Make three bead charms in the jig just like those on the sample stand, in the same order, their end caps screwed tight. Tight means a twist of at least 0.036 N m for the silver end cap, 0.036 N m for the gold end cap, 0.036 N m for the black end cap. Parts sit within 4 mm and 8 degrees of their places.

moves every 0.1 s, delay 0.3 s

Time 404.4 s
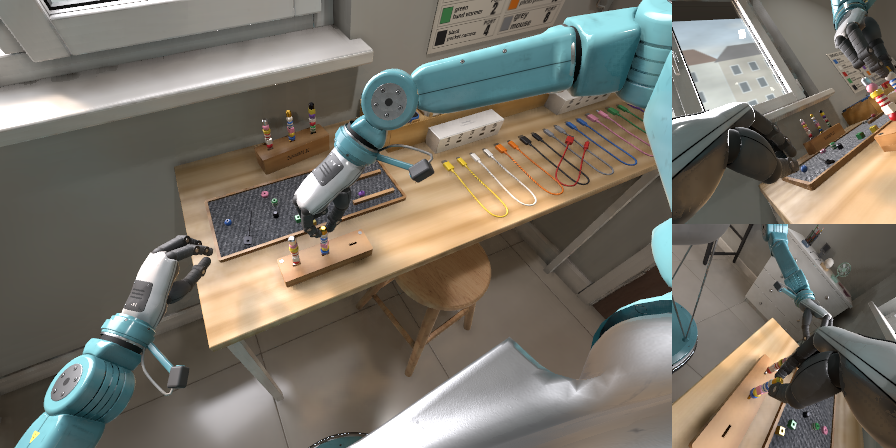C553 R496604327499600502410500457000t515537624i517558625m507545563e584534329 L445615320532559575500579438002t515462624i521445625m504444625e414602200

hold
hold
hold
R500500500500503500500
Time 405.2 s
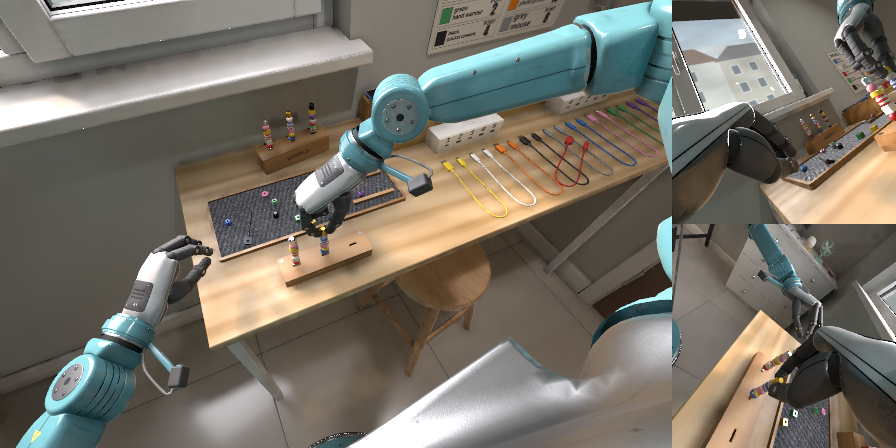C553 R496604327500600502404500471000t515537624i517558625m507545563e586532328 L445616321532559575500579438002t515462624i521445625m504444625e414602201

R501501500500516500500
R501500500500516500500
R500500501500516500500e502500499
R500500501500516500500
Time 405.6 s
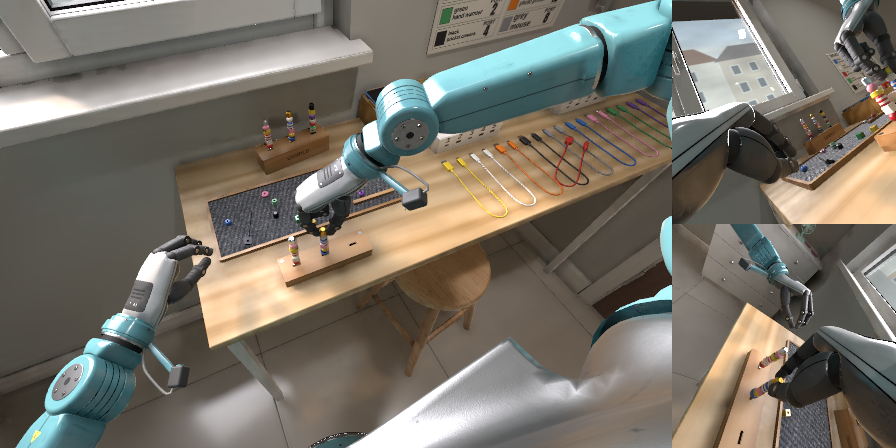C553 R496605327500600502400500492000t516537624i516559626m507545563e587531328 L445616321532559575500579438002t515462624i521445625m504444625e414602201

R500500500500516500500
R500500500500517500500
R500501500500516500500
R500501500500513500500
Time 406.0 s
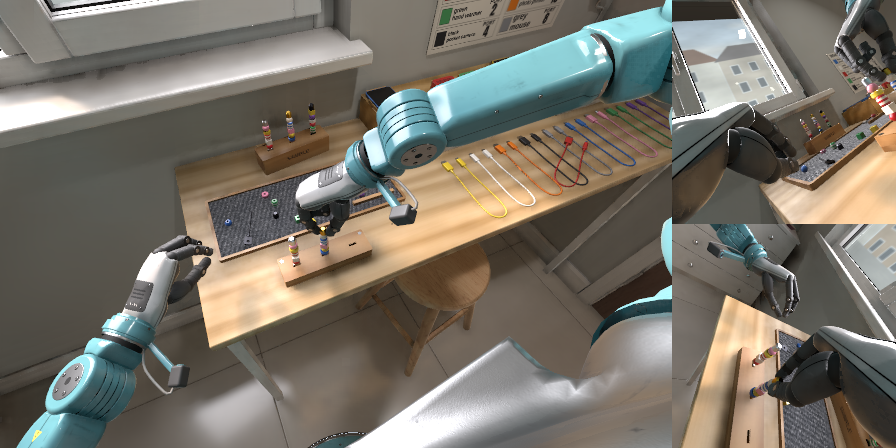C553 R493607328501600502401500514000t516538625i516559626m507545563e585533329 L442618320530559575501579438002t515462624i521445625m504444625e413603200

R500500500500510500500
R500500500500506500500
hold
hold
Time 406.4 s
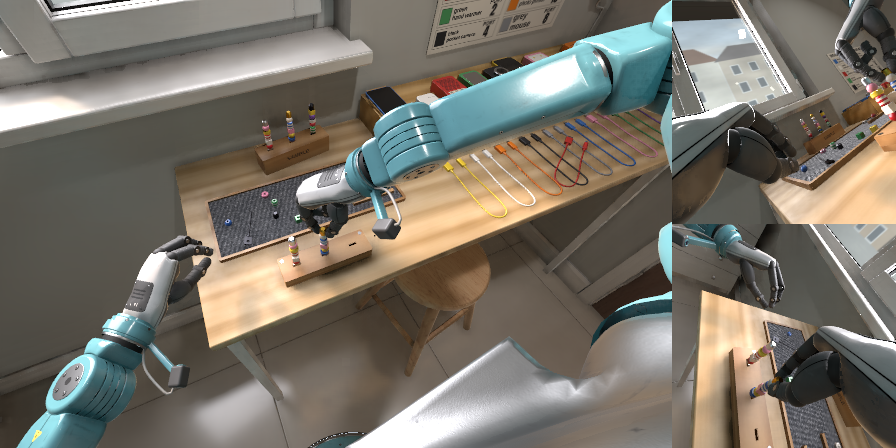C553 R493607328501600502405500532000t516538625i516559626m507545563e585536329 L442618320530559575501579438002t515462624i521445625m504444625e413603200

R500500500500503500500
R500500500500506500500
R500500500500510500500
R500500500500513500500e494501503
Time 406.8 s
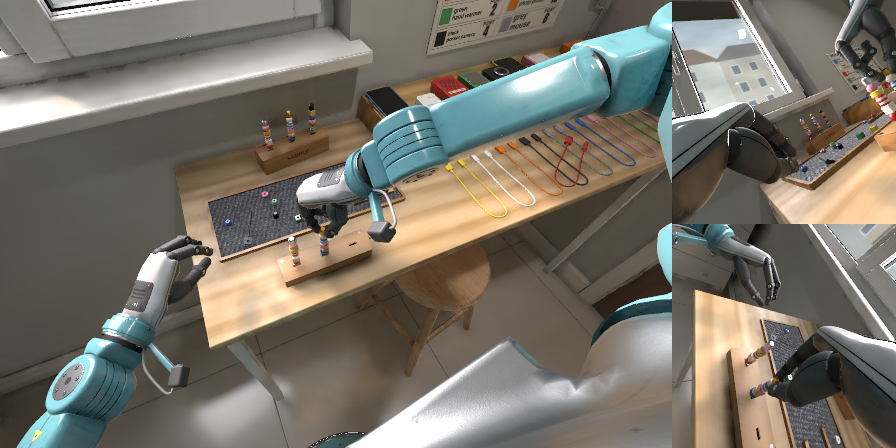C553 R493607328501600502407500538000t516538625i516559626m507545563e585537330 L442618320530559575501579438002t515462624i521445625m504444625e413603200

R500500500500515500500
R500500500500516500500t500508497i501491497
R500500500500516500500
R500500500500516500500
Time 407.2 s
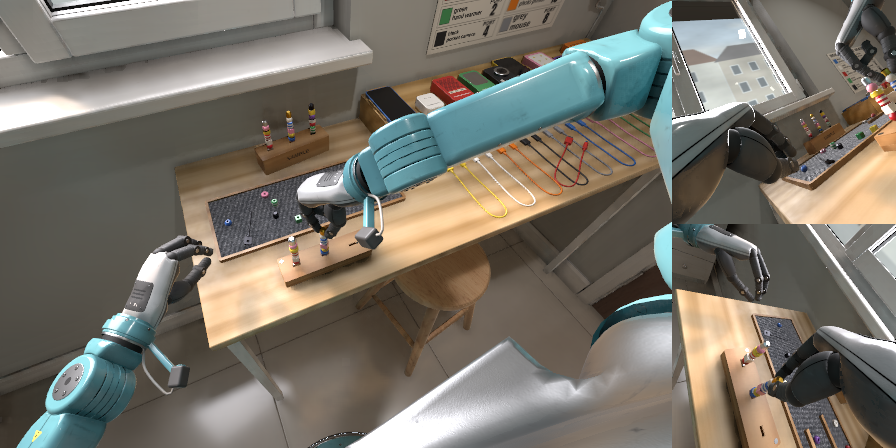C553 R493607328501600502414500551000t516538625i516559626m507545563e583538330 L442618320530559575501579438002t515462624i521445625m504444625e413603200

R500500500500516500500
R500500499500515500500
R500500499500515499500e484501506
R500500500500516499500
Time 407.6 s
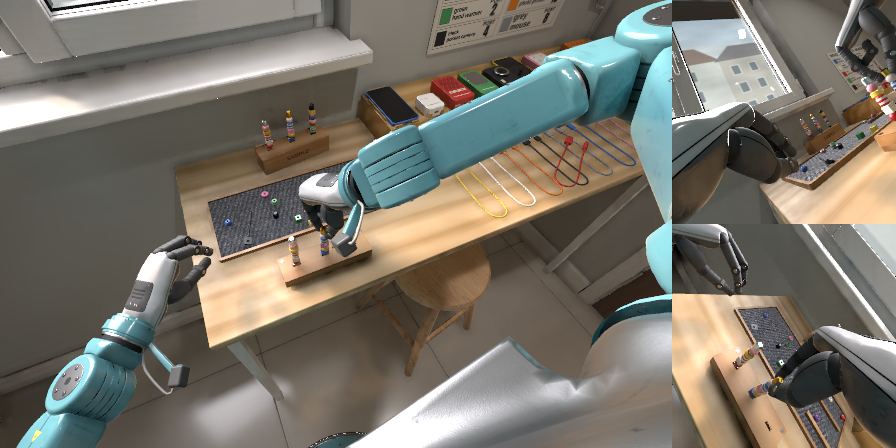C553 R493607328501600501429500570000t515537624i516559625m507545563e579539332 L442618320530559575501579438002t515462624i521445625m504444625e413603200

R500500500500516500500
R500499500500516500500
R500500500500515500500
R500501500500515500500
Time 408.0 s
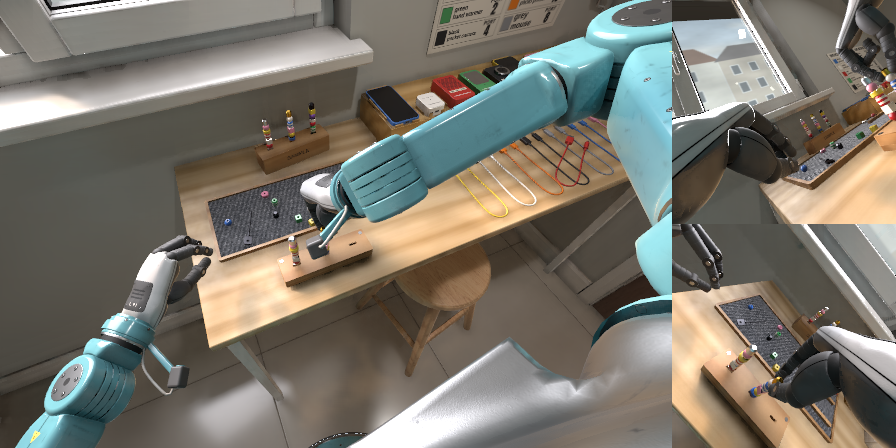C553 R497605328502600501445500583000t515537624i516559625m507545563e577539332 L445616320531559575500578438002t515462624i521445625m504444625e414602200

R500500500500513499500
R500499500501510499500e487499503
hold
R500500500
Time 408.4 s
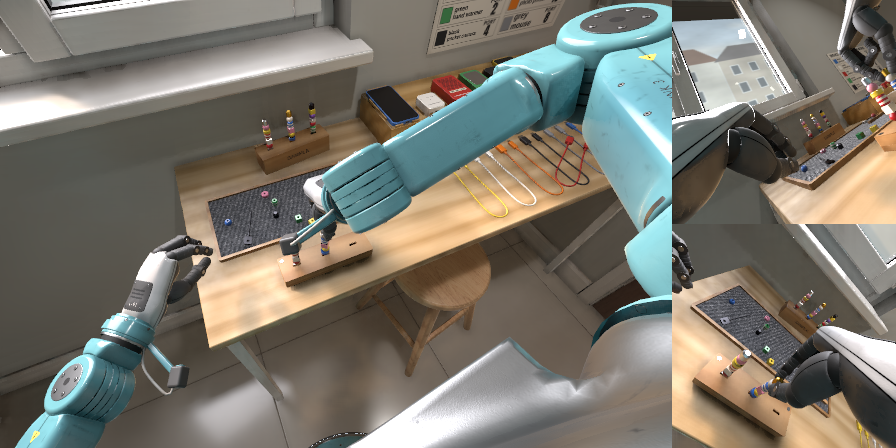C553 R497605327502600500467500594000t515537624i516558625m507545563e571541333 L445616320531559575500579438002t515462624i521445625m504444625e414602200

hold
hold
Rt501504499i501496499
Rt500499500i500499500
Ri500501500
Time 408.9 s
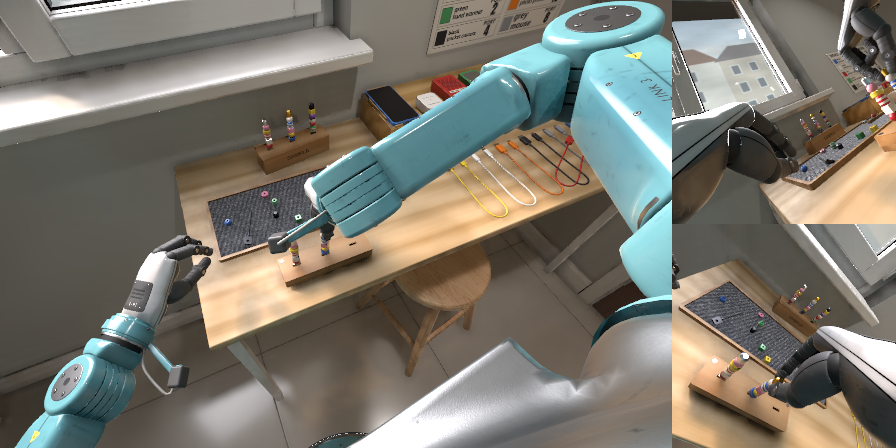C553 R497605328502600501473500596000t515537624i516559625m507545563e567541334 L445616320531559575500579438002t515462624i521445625m504444625e414602201

Rt500499500i500502500
Rt500498500i500502500
Rt500497500i499503500
Rt500493500i499506500m500499504
Ri499504500
Rm500499508
hold
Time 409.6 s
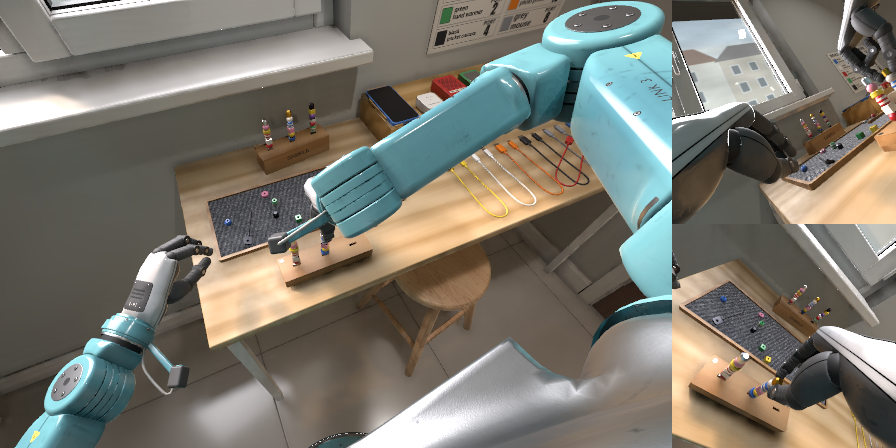C553 R497605328502600501473500596004t515534625i516562626m507545563e567541334 L445616320532559575500579438002t515462624i521445625m504444625e414602201

hold
Rm500500502
R499500500500498500500m499500502
R498499500499494500500m499500502
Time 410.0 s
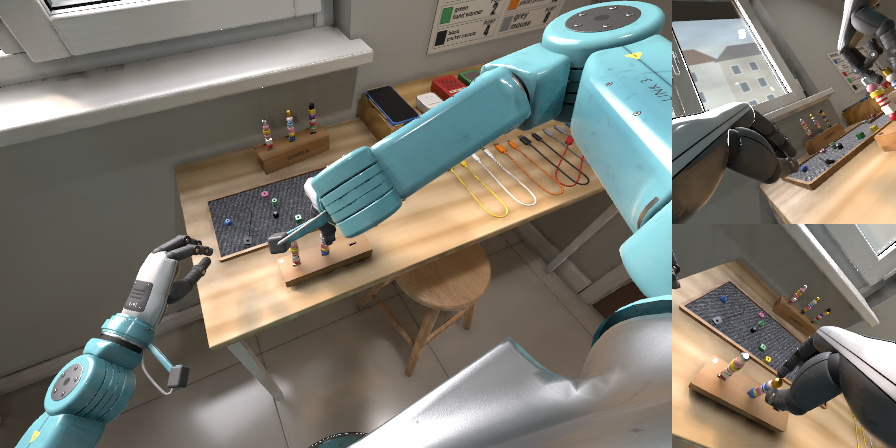C553 R497605328502600501473500596011t515528625i515566626m507543570e567541334 L445616320532559575500579438002t515462624i521445625m504444625e414602201

R498499500499487500500m500500502
R499499500499480500500m500501502
R500500500500474500500
R500500500499470500500e529492492
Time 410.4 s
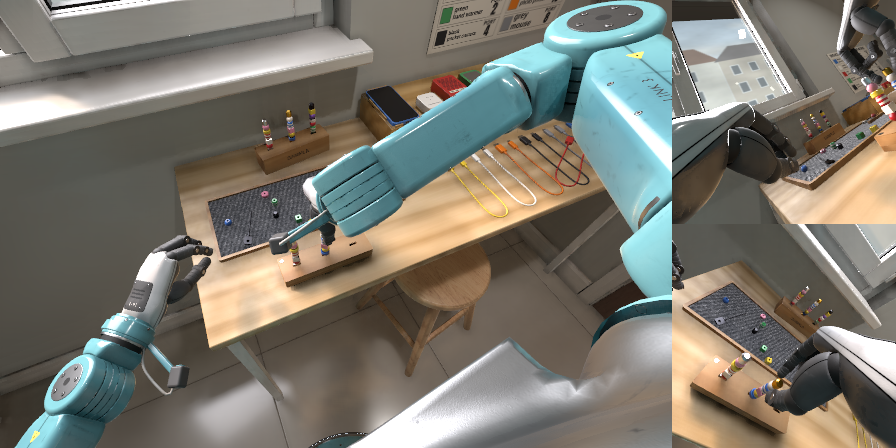C553 R496605327502600501470500595011t515528625i515566626m506543573e568540334 L445616320532559575500579438002t515462624i521445625m504444625e414602201

R500500500499468500500
R500500500499468501500
R501500500499468501500
R501500501499467500500e515488494
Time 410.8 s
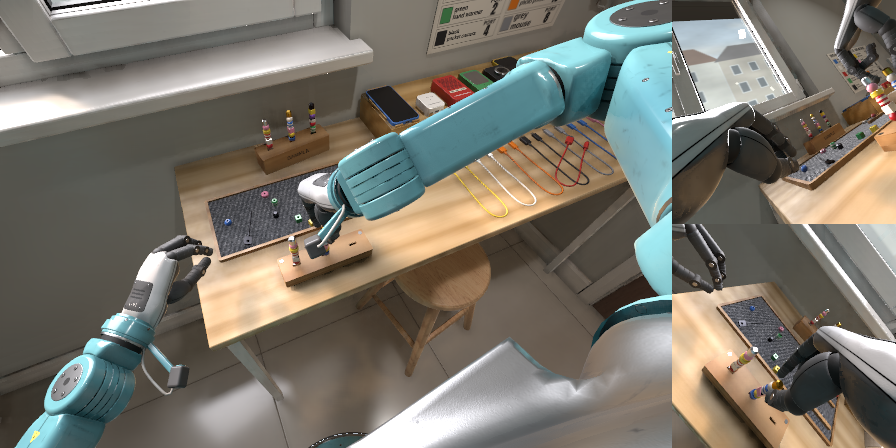C553 R496605327503600501443501582012t515528625i515566626m506544574e577538331 L445616320532559575500579438002t515462624i521445625m504444625e414602200

R500500500499467500500
R500500501499467500500
R500499500499468500500
R500500500499468500500
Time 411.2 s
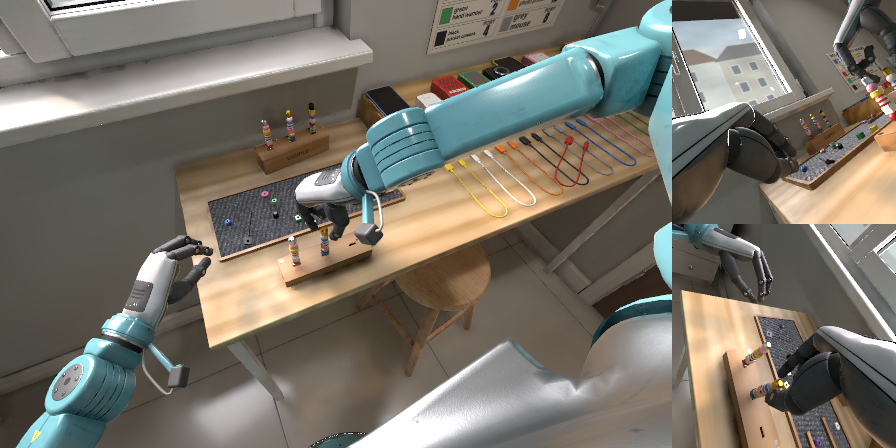C553 R496605327503600500410502543012t515528625i515566626m506544574e586535328 L445616321532559575500579438002t515462624i521445625m504444625e414602201

R500500500499467500500
R500500500499467500500
R500500499499467500500
R500500499499467500500
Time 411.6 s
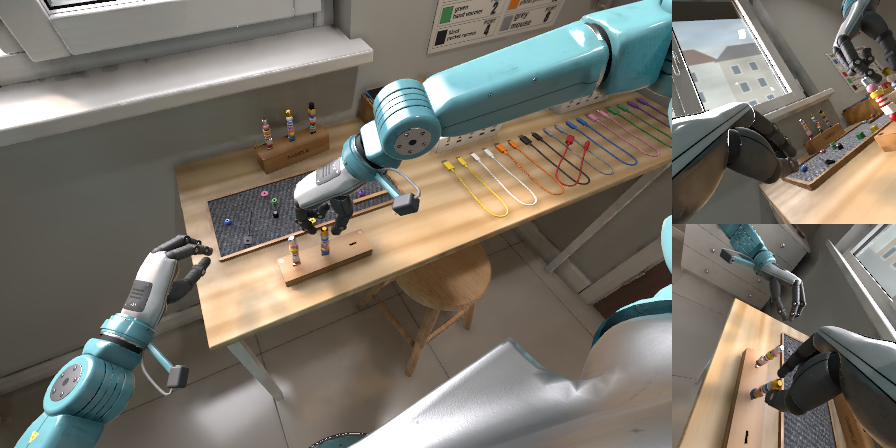C553 R496604327502600500400502498012t515528625i515566626m506544574e586529328 L446615320531559575500579438002t515462624i521445625m504444625e413601200

R500500499499467500500e481508507
R500500499500467500500
R500500499500467500500t500502500i500498500
R500500500499467500500
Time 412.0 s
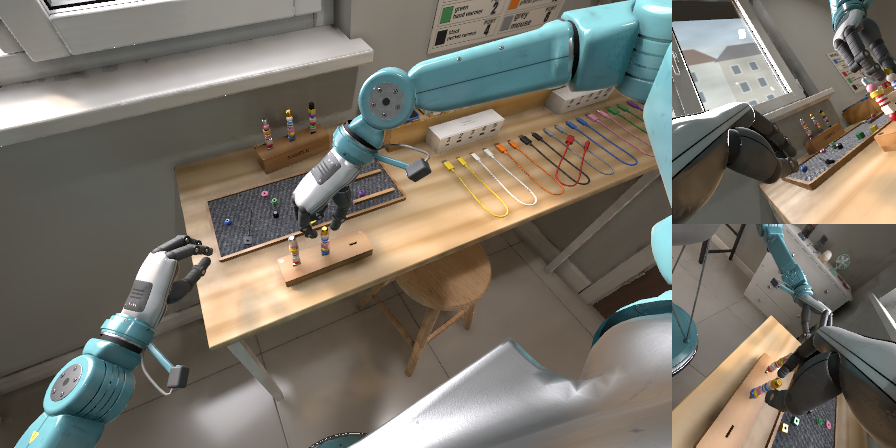C553 R496604327502600500412502453012t515528625i515566626m506544574e582533330 L446615320531559575500579438002t515462624i521445625m504444625e413602200

R500500500499468499500e473503506
R500500500500471499500
R500500501500477500500
R500501501500483500500
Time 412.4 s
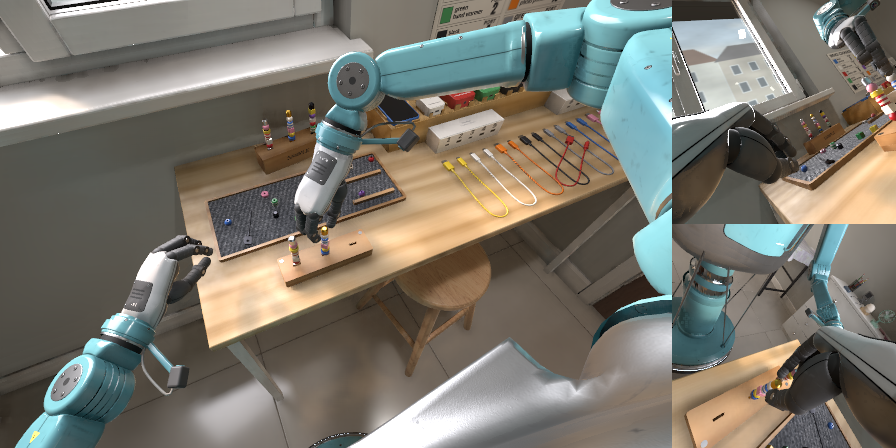C553 R496604327502600500438502422011t515529625i515565626m506544575e572536333 L446615320531559575500579438002t515462624i521445625m504444625e414602200

R500500501500490500500
hold
R500500500500499499500
hold
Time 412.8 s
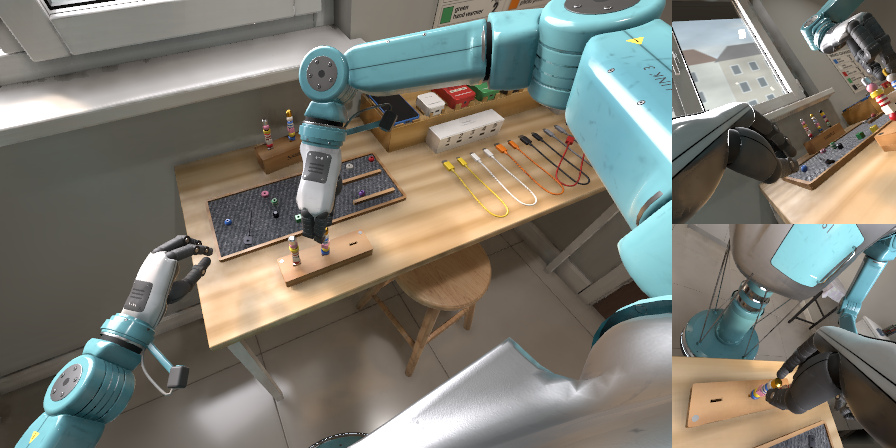C553 R497604327502600500474501403009t515530625i515564626m506544575e563537334 L446615320531559575500579438002t515462624i521445625m504444625e414602200

hold
hold
Rt500503500i501496500
Rt500505500i501494500
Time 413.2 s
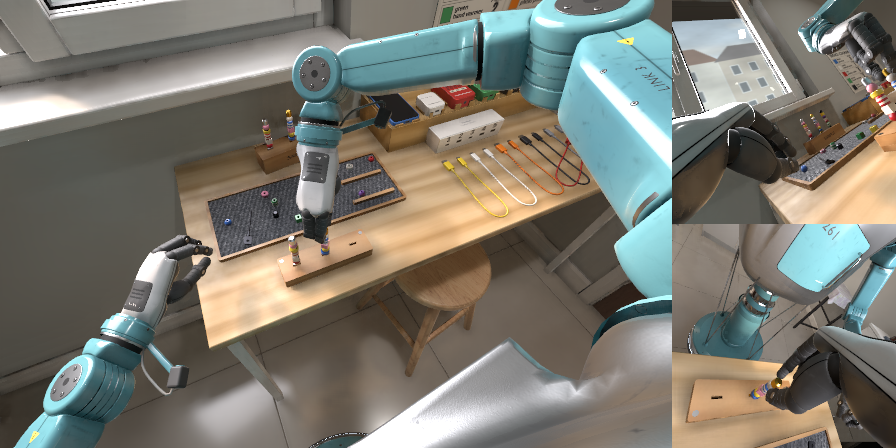C553 R496604327503600500478501402009t515530625i515564626m506544575e562537334 L445615320531559575500579438002t515462624i521445625m504444625e413602200

Rt500505500i501494500
Rt500505500i500495500
Rt500503499i500496499m500500499
Rt500507498i501492497m500500497
Rt501508497i502491496
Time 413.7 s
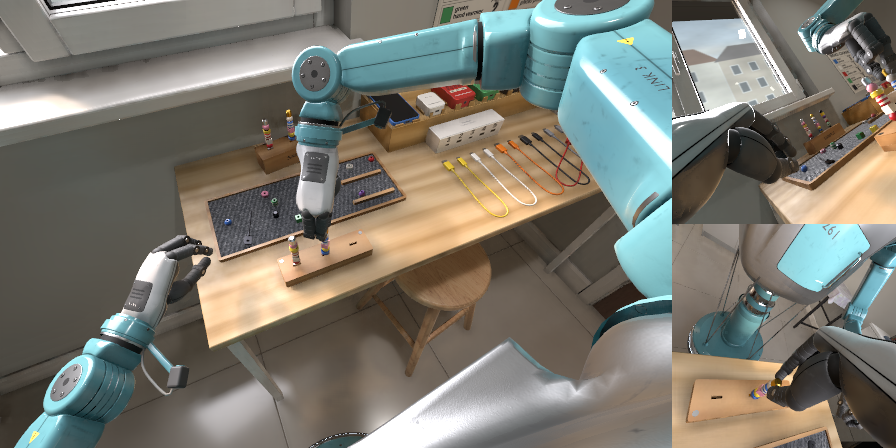C553 R496604327503600500478501402003t515534625i516559626m506544575e562537335 L446615320531559575500579438002t515462624i521445625m504444625e413602200

R499500500500503500500t501509497m500500497
R499500499500507500500t501510497i501491497m500500497
R500500499500511500500m500500497e509497499
R500500500500514500500m500500497
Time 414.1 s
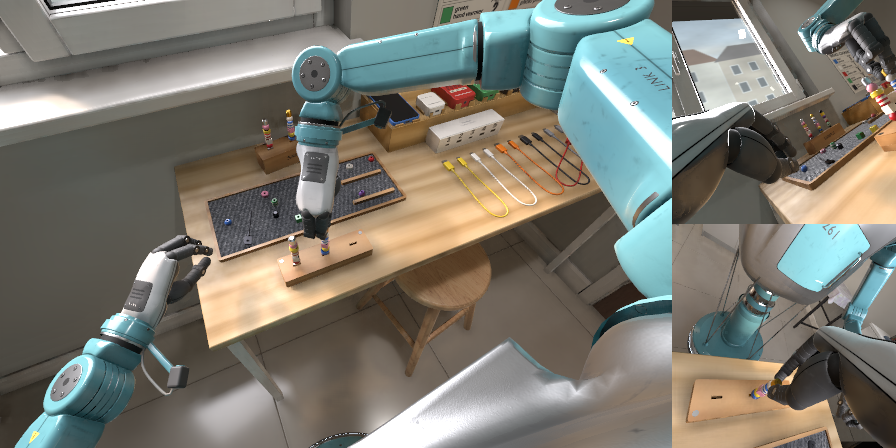C553 R496604328503600500478501402001t515535624i516557625m506544572e562537334 L446615320532559575500579438002t515462624i521445625m504444625e413602200

R500500500500516501500
R500501500500517501500m500500497
R500500500500517500500
R500500500500517500500m500500497
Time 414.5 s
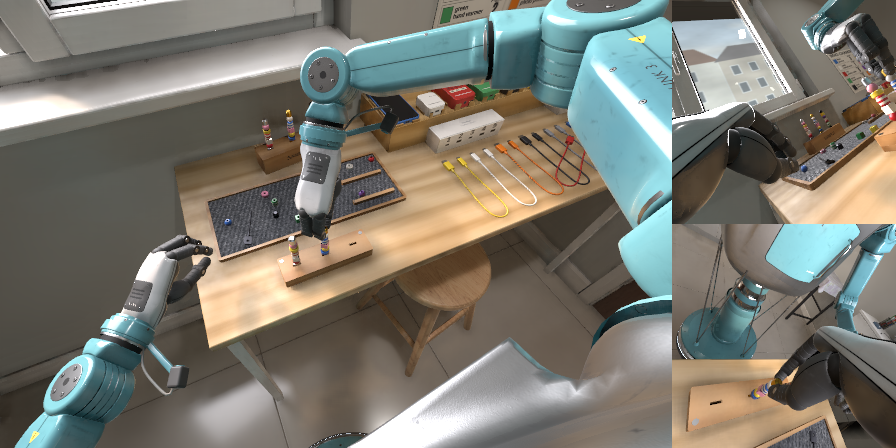C553 R496604327503600500464501407000t515535624i516557625m506544569e565536334 L446615320532559575500579438002t515462624i521445625m504444625e414602200

R500500500500516500500e513495497
R500500500500516500500m500500497
R500500501500516500500
R501500501500517500500
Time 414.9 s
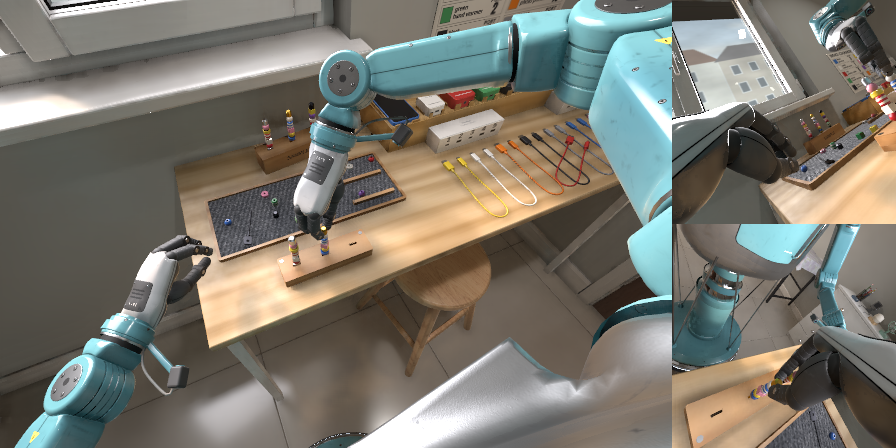C553 R496604327502600500443501418000t515535624i516557625m506544566e571536333 L445615320532559575500579438002t515462624i521445625m504444625e414602200

R501500500500517501500
R500500500500516501500
R500500500500516500500
R500500500500516500500e508492497
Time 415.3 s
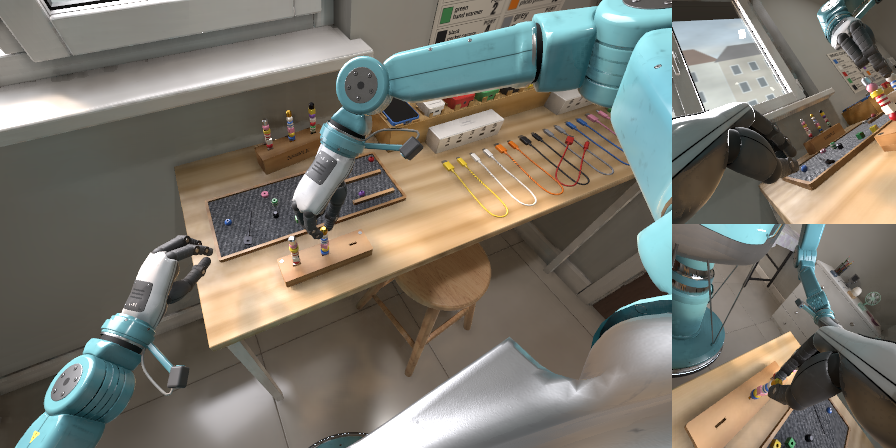C553 R496605328503600499425501434000t515535624i516557625m506544563e577535332 L446616320532559575500579438002t515462624i521445625m504444625e414602200

R500500500500514500500
R500500500500510500500
R499500500500505500500
R500500500500502500500
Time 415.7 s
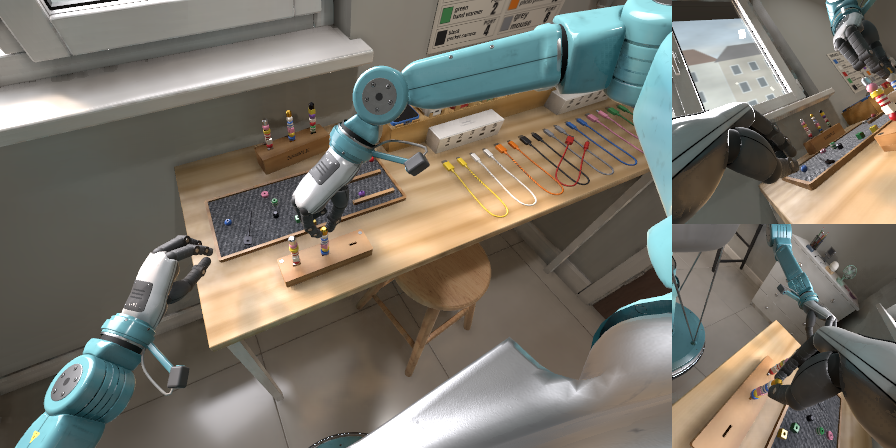C553 R496605327502600499412501453000t515535624i516556625m506544563e581533330 L446616320532559575500579438002t515462624i521445625m504444625e414602200

hold
hold
hold
R499500500500502500500t503513496i502489496m500501500
